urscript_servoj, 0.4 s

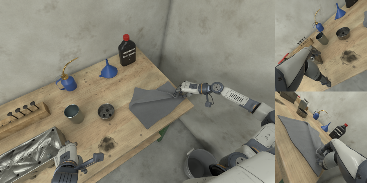R joints 87 92 -101 97 137 -33 -61, 448 -347 31, 28 19 -94, 78 53 34, 7, tips 15 31 124, 15 63 125, 6 44 69, -10 40 64, -22 40 56. L joints 57 70 -27 125 71 -96 43, 409 260 151, 0 0 -100, -100 0 0, 96, tips 15 12 123, 21 -106 124, 4 -106 125, -13 -107 122, -28 -104 102. Torso joints 547. Camera 202 118 790, 45 -30 -84, -55 -83 0
servoj([1.5106, 1.6120, -1.7575, 1.7014, 2.3894, -0.5696, -1.0575]) # right
rq_move(235) # right
set_thumb([0.015, 0.031, 0.124]) # right
set_index([0.015, 0.063, 0.125]) # right
set_middle([0.006, 0.044, 0.069]) # right
set_ring([-0.010, 0.040, 0.064]) # right
set_little([-0.022, 0.040, 0.056]) # right
servoj([0.9898, 1.2271, -0.4777, 2.1903, 1.2427, -1.6674, 0.7423]) # left
rq_move(0) # left
set_thumb([0.015, 0.012, 0.123]) # left
set_index([0.021, -0.106, 0.124]) # left
set_middle([0.004, -0.106, 0.125]) # left
set_ring([-0.013, -0.107, 0.122]) # left
set_little([-0.028, -0.104, 0.102]) # left
set_torso([0.547])

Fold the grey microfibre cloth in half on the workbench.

servoj([1.5255, 1.6455, -1.7170, 1.7280, 2.3389, -0.6132, -0.9950]) # right
rq_move(206) # right
set_thumb([0.015, 0.024, 0.124]) # right
set_index([0.015, 0.070, 0.125]) # right
set_middle([0.006, 0.044, 0.073]) # right
set_ring([-0.010, 0.040, 0.065]) # right
set_little([-0.022, 0.040, 0.058]) # right
